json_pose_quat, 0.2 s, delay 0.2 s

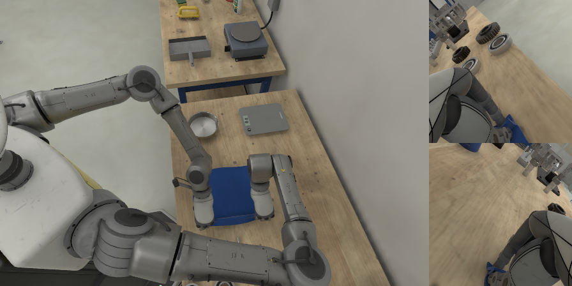R 421 -454 916, -2 -2 -100, -71 -70 3, 0, tips 17 41 133, 18 59 134, 7 49 68, -11 46 60. L 262 -282 915, -2 -3 -100, 71 70 -4, 0, tips 18 -44 132, 18 -61 134, 7 -49 68, -11 -46 61. Camera 140 -428 1807, 42 30 -86, 58 -82 0
{"right": {"position": [0.421, -0.454, 0.916], "rotation": [0.016, 0.922, -0.387, -0.006], "gripper": 0.000, "thumb": [0.017, 0.041, 0.133], "index": [0.018, 0.059, 0.134], "middle": [0.007, 0.049, 0.068], "ring": [-0.011, 0.046, 0.060]}, "left": {"position": [0.262, -0.282, 0.915], "rotation": [0.004, -0.385, -0.923, 0.019], "gripper": 0.000, "thumb": [0.018, -0.044, 0.132], "index": [0.018, -0.061, 0.134], "middle": [0.007, -0.049, 0.068], "ring": [-0.011, -0.046, 0.061]}}

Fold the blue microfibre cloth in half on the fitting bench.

{"right": {"position": [0.427, -0.449, 0.932], "rotation": [0.017, 0.922, -0.386, -0.007], "thumb": [0.021, 0.073, 0.118], "index": [0.024, 0.029, 0.118]}, "left": {"position": [0.268, -0.276, 0.930], "rotation": [0.005, -0.386, -0.922, 0.018], "thumb": [0.021, -0.072, 0.118], "index": [0.023, -0.031, 0.118], "ring": [-0.011, -0.047, 0.061]}}
